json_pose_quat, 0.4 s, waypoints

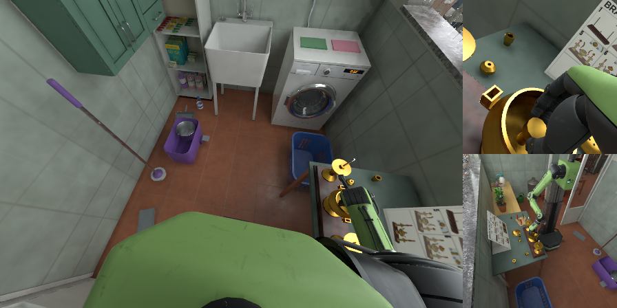R 344 -470 174, 4 0 -100, 18 -98 0, 25, tips 14 26 124, 24 66 126, 6 66 126, -10 40 66. Base. Camera 114 12 886, 47 9 -88, 18 -98 0
{"arm": {"position": [0.344, -0.470, 0.174], "rotation": [0.000, 0.996, 0.089, 0.022], "gripper": 0.025, "thumb": [0.014, 0.026, 0.124], "index": [0.024, 0.066, 0.126], "middle": [0.006, 0.066, 0.126], "ring": [-0.010, 0.040, 0.066]}, "base": [0.000, 0.000, 0.000]}

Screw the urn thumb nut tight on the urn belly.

{"arm": {"rotation": [0.013, 0.979, 0.205, 0.014], "gripper": 0.006, "thumb": [0.019, 0.063, 0.108], "index": [0.021, 0.047, 0.118], "middle": [0.005, 0.048, 0.117], "ring": [-0.010, 0.040, 0.063]}}
